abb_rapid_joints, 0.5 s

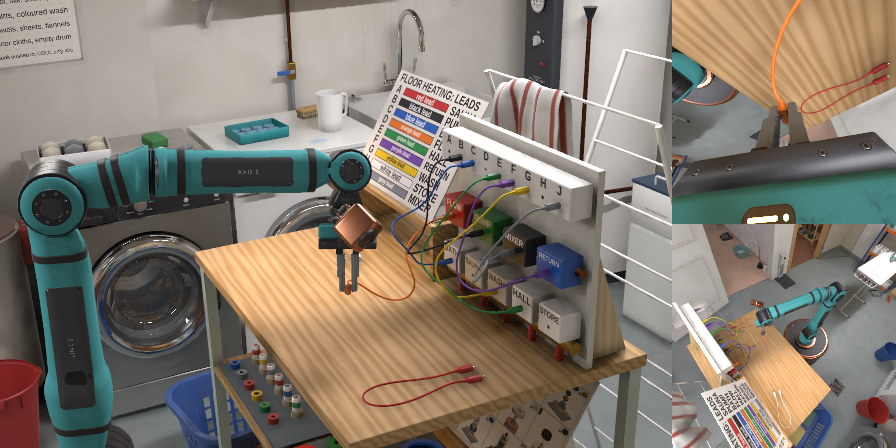R joints 23 -5 100 -17 90 106, 524 -264 155, -19 -24 -95, 79 -61 -1, 13. Camera -379 -1627 932, 50 78 -37, 83 -56 -4
MoveAbsJ [22.7,-4.8,100.1,-16.9,89.6,105.6], vmax, fine, tool0;
g_MoveTo 12.7;

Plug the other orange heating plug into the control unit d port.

MoveAbsJ [20.7,-2.4,89.7,-17.5,86.2,70.3], vmax, fine, tool0;
g_MoveTo 0.0;
